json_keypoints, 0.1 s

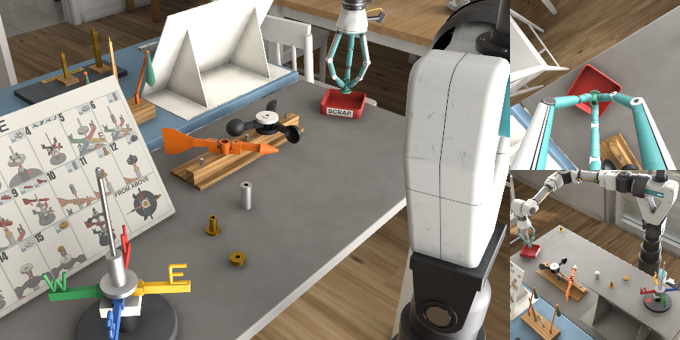R 471 -677 820, 0 1 -100, -34 94 1, 10, tips 0 -13 199, 9 5 198, -9 5 198. Base. Camera -71 625 1462, 45 -70 -55, -84 -54 0
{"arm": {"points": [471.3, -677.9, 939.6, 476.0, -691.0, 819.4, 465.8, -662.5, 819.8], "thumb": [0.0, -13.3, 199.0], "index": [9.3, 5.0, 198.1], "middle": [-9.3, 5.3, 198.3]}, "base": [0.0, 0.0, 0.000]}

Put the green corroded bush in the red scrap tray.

{"arm": {"points": [471.5, -680.8, 931.4, 474.8, -690.0, 811.3, 468.1, -671.1, 811.4], "thumb": [0.0, -0.4, 194.3], "index": [-6.0, -3.7, 191.4], "middle": [5.8, -5.3, 190.9]}, "base": [0.1, -0.1, 0.000]}
